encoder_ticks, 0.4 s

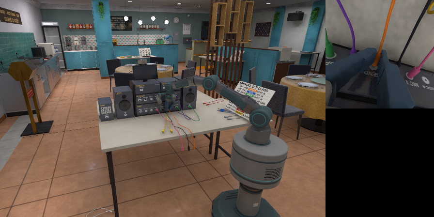R joints -41 59 50 -10 59 37, 653 494 848, 27 4 -96, -14 99 0, 10. Torso joints 65. Base. Camera -1005 892 1511, 91 -20 -36, -21 -98 -1
1581,2714,2613,1935,2718,2469,10,65,0,0,2048

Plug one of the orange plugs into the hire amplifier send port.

1585,2729,2581,1938,2733,2461,5,65,0,0,2048
